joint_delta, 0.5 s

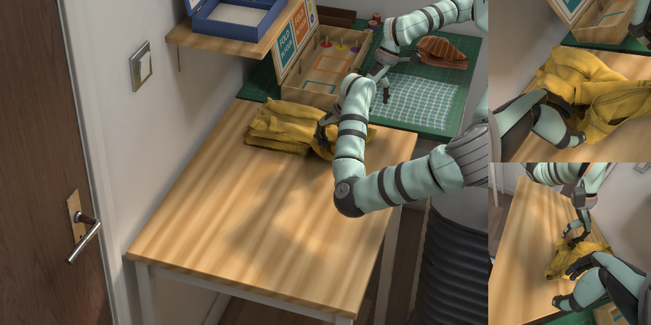R joints 66 74 -54 124 107 -71 33, 430 -163 97, -20 -3 -98, 59 79 -15, 40, tips 13 13 105, 18 66 105, 3 66 105. L joints 60 18 -42 105 79 -135 113, 485 -3 50, -20 -3 -98, -98 4 20, 33, tips 13 -17 104, 18 -62 105, 3 -63 106. Torso joints 189. Base. Camera -100 1563 1268, 38 -69 -61, -88 -47 -1

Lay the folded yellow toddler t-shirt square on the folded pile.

R493500500502499504487501t500500500i500500500m500500500 L484498490491460536473501t500501500i500500500m500500500 B500500500
